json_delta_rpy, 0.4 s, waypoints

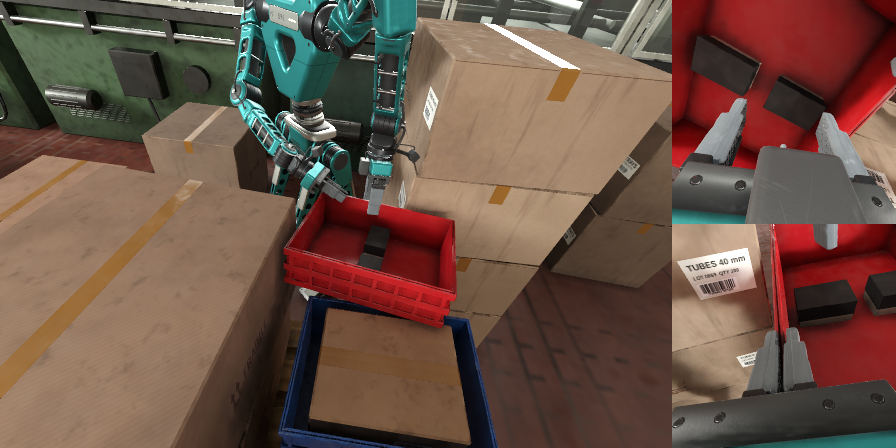R 113 341 789, -48 77 -42, 82 57 11, 8. L 129 476 859, 16 13 -98, -60 -78 -20, 75. Camera 629 905 1349, -50 -56 -66, -79 61 7

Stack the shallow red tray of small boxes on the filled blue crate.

{"right": {"position": {"x": 0.8, "y": -0.5, "z": 1.3}, "rotation": {"roll": -0.4, "pitch": -0.5, "yaw": -0.3}, "grip": 0.00}, "left": {"position": {"x": -46.6, "y": -67.2, "z": -35.0}, "rotation": {"roll": -2.4, "pitch": 5.8, "yaw": -16.9}}}
